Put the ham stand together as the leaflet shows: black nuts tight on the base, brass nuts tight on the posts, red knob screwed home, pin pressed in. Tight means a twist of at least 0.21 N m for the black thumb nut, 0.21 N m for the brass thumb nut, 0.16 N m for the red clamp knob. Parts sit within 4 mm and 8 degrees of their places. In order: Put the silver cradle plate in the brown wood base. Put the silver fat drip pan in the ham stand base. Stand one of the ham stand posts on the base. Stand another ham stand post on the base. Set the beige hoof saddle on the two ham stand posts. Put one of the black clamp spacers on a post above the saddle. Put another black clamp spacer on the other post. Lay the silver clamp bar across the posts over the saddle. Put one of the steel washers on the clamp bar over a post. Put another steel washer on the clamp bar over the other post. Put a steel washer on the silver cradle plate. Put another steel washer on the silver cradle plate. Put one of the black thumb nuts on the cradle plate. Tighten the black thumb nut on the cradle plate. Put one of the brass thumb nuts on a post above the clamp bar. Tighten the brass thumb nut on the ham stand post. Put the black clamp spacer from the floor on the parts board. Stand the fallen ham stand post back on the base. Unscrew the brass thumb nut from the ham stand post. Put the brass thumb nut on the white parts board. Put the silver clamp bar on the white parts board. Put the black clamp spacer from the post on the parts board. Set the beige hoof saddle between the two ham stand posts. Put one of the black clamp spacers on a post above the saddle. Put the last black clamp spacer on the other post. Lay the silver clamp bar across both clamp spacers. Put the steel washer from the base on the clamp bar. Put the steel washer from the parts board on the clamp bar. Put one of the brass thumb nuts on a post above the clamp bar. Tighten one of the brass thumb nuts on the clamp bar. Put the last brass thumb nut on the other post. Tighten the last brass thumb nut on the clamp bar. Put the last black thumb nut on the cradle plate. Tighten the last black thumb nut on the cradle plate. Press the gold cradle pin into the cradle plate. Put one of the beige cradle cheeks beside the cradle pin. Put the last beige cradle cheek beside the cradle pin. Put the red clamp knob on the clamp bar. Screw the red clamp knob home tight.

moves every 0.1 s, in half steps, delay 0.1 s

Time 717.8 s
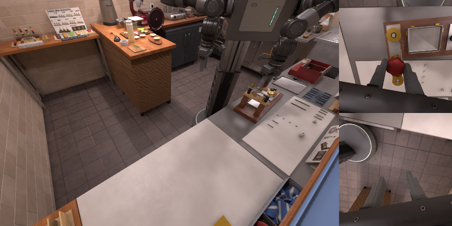C546 R549604441500600500450500414042e501521476 L637621424500600500596500528032e685511434

hold
hold
hold
L500500500500500500500
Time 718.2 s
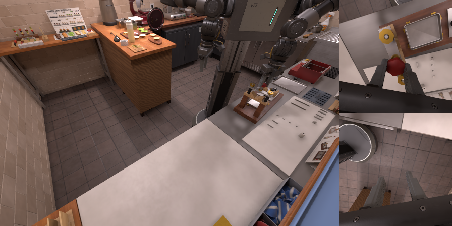C546 R549604441500600500450500414042e501521476 L637621424499600499599501514032e684510435

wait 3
L502500501500500500514
L502500501500500500511
hold
hold
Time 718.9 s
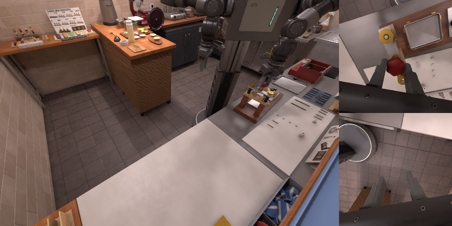C546 R548604441500600500450500414042e501521476 L637621424500600500599501513040e684510435

L500500500500482500500
L500500500500438500500
L500500500502398501500
L500500500502378501500
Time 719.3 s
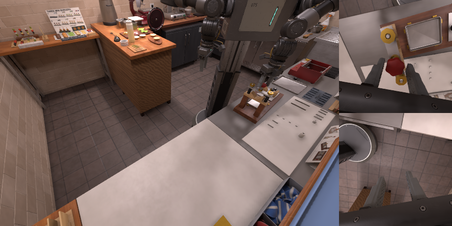C546 R548604441500600500450500414042e501521476 L637621424500600500596500528043e685511434

L500502500500376500500
L500502500501376498500
L500500500500376500500
L499500502500374500500e512522492
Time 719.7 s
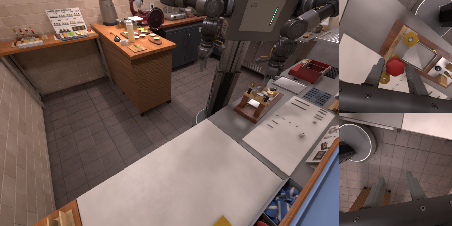C546 R549604441500600500450500414042e501521476 L637622424500600500544500590043e688517432

L499500502500378500500
L500500500500378500500
L503500499500376500500
L502500501500376500500
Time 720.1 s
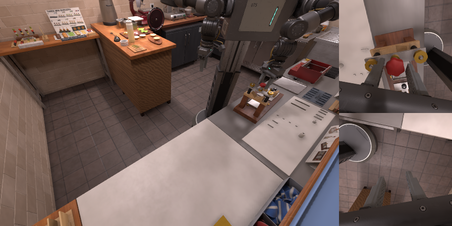C546 R548604441500600500450500414042e501521476 L637622424499600500463500593043e691522430

L500500500500374500500
L500500500501376498500
L500500500501374498500e506518496
L499500502500376500500e500500500
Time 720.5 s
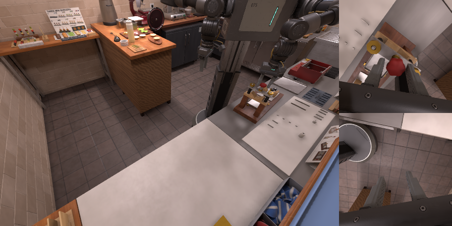C546 R549604441500600500450500414042e501521476 L638622424500600500406500534043e693528429

L499500502500374500500
L499500502500378500500e497494501
L500500500500376500500
L500498500500378500500e497494501
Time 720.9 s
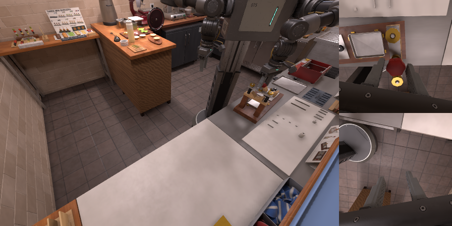C546 R548604441500600500450500414042e501521476 L637622424500600500412500453043e694529428

L502500501500376500500e500500500
L500500500500376500500e497496501
L500500500502376501500e497498501
L500500500502376501500
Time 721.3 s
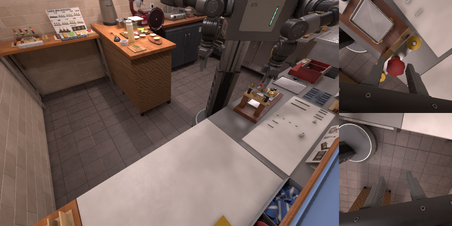C546 R548604441500600500450500414042e501521476 L637622424500600499475499403043e693528428

L502500501500374500500e497496501
L502500501501376498500
L500498500500394500460e500502500
L500500500502436501460
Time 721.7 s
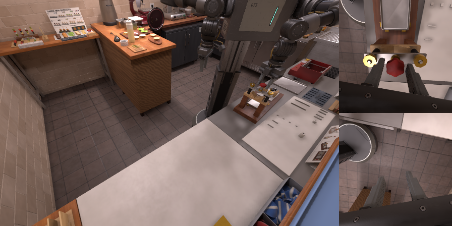C546 R549604441500600500450500414042e501521476 L637622424500600500555500417043e693528428

L500500500500476500460
L500500500500496500490
L502500501500516500490
L502500501500556500490
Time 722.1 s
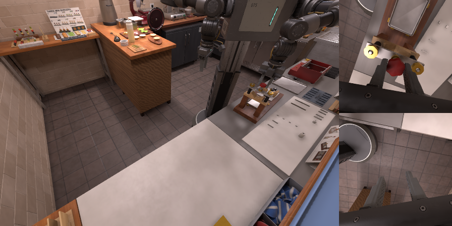C546 R548604441500600500450500414042e501521476 L637622424500600500576500436032e693529428

L500500500500594500500
L500500500500614500500e491474505
L500500500500616500500
L502500501500616500500
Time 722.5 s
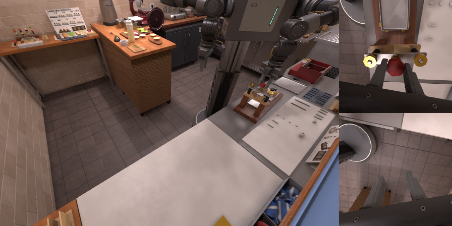C546 R548604441500600500450500414042e501521476 L637622424500600500535500406032e693527429

L500500500500616500500e488472508
L500500500500616500500
L500500500500616500500
L502500501500616500500
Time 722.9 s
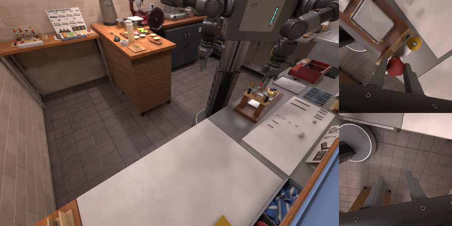C546 R548604441500600500450500414042e501521476 L637622424500600500458500409032e690521430

L502500501500616500500e483474510
L502500501500616500500
L500500500500612500500
L500500500500602500500e485476511
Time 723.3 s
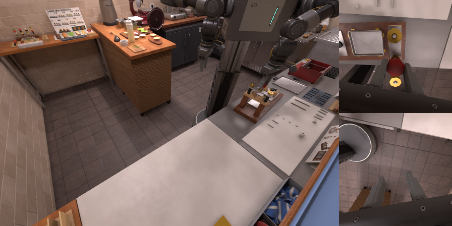C546 R548604441500600500450500414042e501521476 L637622424500600500406500465032e688516432

L500500500500590500500
L502500501500576500500e499494502
L502500501500564500500
L502500501500552500500
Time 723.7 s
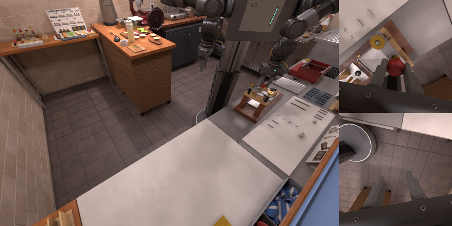C546 R548604441500600500450500414042e501521476 L637622424500600500403500526032e686513433

L500500500500538500500
L500500500500520500500
hold
hold
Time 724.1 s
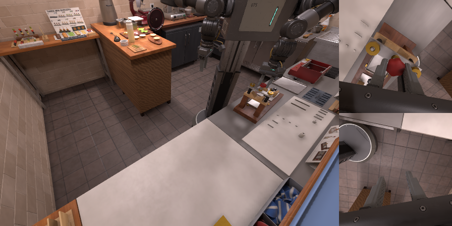C546 R548604441500600500450500414042e501521476 L637622424500600500413500550032e685513434

L502500501500502500518
hold
hold
hold
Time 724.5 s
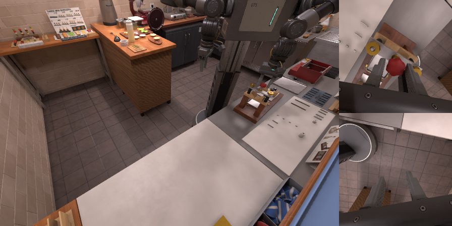C546 R548604441500600500450500414042e501521476 L637622424500600500414500550048e685513434

L500498500
L500486500
L502470501500500500519
L519450501
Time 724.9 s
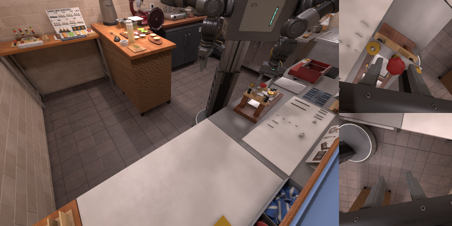C546 R548604441500600500450500414042e501521476 L637620424500600500414500551057e686512434

L542440504
L571436506
L592442508
L597448505
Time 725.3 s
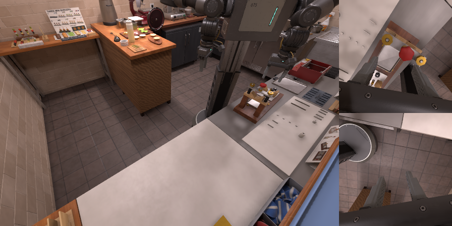C546 R548604441501600500450500414042e501521476 L647609425500600500414500551069e694503436

L591452505
L571462506
L550472505
L525486502
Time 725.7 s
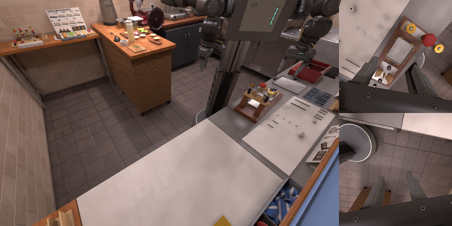C546 R549604441500600500450500414042e501521476 L663600426499600500414500551069e712495439

hold
hold
hold
hold
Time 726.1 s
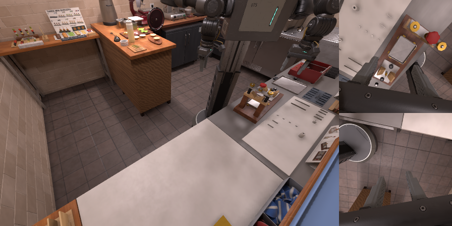C546 R548604441500600500450500414042e501521476 L665599426500600500414500551069e715494440

hold
hold
hold
hold
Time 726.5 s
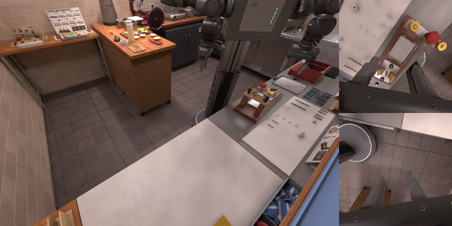C546 R549604441500600500450500414042e501521476 L665599426500600500414500551069e715494440

hold
hold
hold
hold
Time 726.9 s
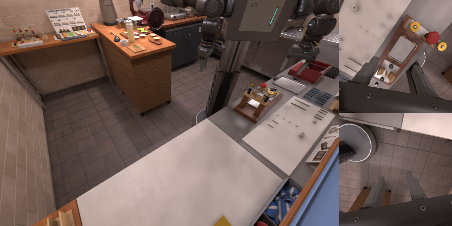C546 R548604441500600500450500414042e501521476 L665599426500600500414500551069e715494440

hold
hold
hold
hold
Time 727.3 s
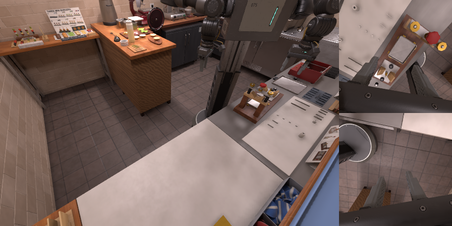C546 R549604441500600500450500414042e501521476 L665599426500600500414500551069e715494440

done
